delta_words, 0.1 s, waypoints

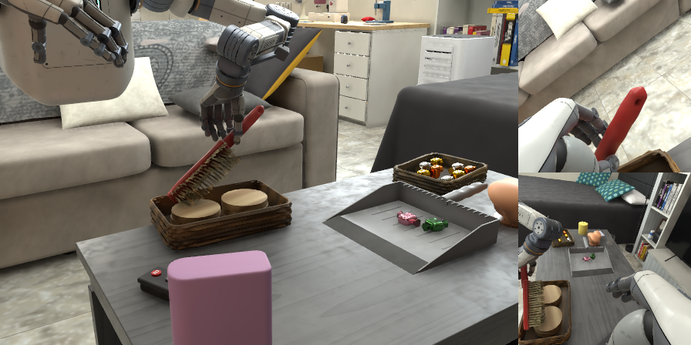R -251 65 717, 8 88 46, 100 -6 -5, 96, tips 15 -12 123, 21 106 124, 4 106 125, -13 107 122, -28 104 102. L -58 271 1030, 9 100 1, 48 -3 -88, 17, tips 16 -34 123, 23 -66 123, 5 -65 123, -12 -79 122, -28 -81 109. Camera 427, 0 32 95, 100 1 0

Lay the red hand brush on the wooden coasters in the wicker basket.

R up 1 cw 1 L left 18 up 25 near 11 tipaway 6 ccw 1 tipright 9 close 15t503474489i499511497m500510495r500500500l500499500
